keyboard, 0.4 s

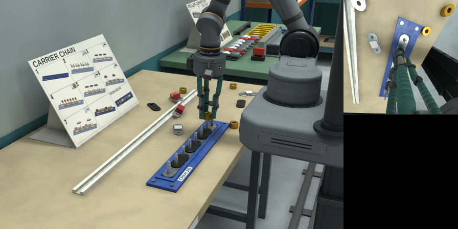R 116 540 1301, -1 100 0, 81 1 58, 29. Base. Camera 1471, 0 39 92, 100 0 0

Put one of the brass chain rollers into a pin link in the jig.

> d1 f10 w1 x28
